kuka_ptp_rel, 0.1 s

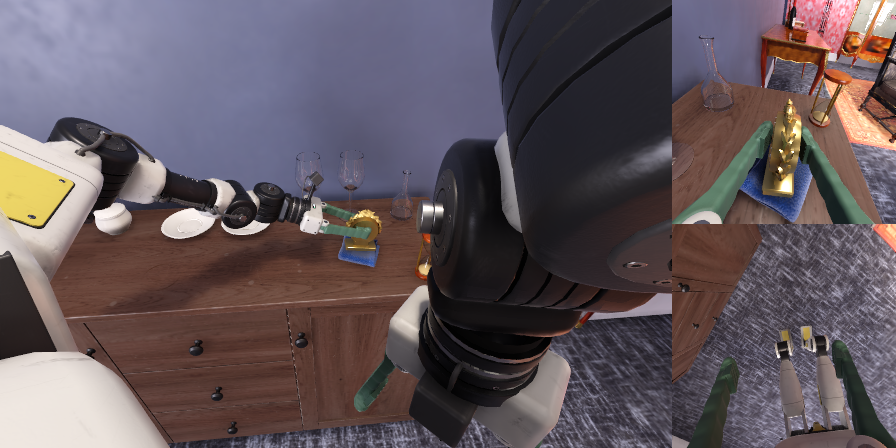R joints 153 -7 -89 112 -75 27 -147, 349 66 1057, 0 0 -100, 0 -100 0, 124. L joints -68 121 56 71 22 29 87, 755 430 885, 67 -65 -36, -70 -72 -1, 30. Torso joints 391. Camera 203 56 1394, 61 51 -60, 64 -77 0

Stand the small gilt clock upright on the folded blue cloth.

L: PTP_REL {A1 0.01, A2 0.38, A3 -0.86, A4 -0.46, A5 1.01, A6 -0.06, A7 0.61}
L: GRIP(0.2)
